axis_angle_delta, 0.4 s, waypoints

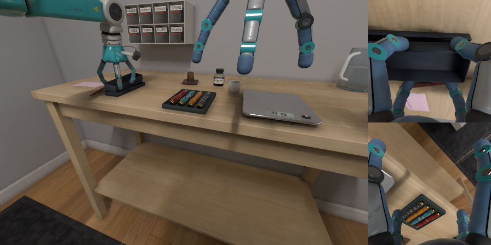R 418 29 154, 0 0 -100, 0 100 0, 126, tips 0 -73 123, 72 0 123, 0 72 123, -72 0 123. L 620 455 42, 11 15 -98, -70 -69 -18, 72, tips 0 43 123, 43 0 123, 0 -42 123, -41 0 123. Head 20 28. Camera 163 31 175, 83 30 -47, 34 -94 0

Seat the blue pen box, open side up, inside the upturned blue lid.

right position: 0.0 0.0 0.0
left position: -0.3 -0.3 -0.3; rotation: -0.02 0.99 -0.14 3.1; gripper: 5.7; thumb: 0.0 -0.2 0.0; index: -0.6 0.0 -0.1; middle: 0.0 0.4 -0.1; ring: 0.4 0.0 -0.1
head: -0.1 0.0
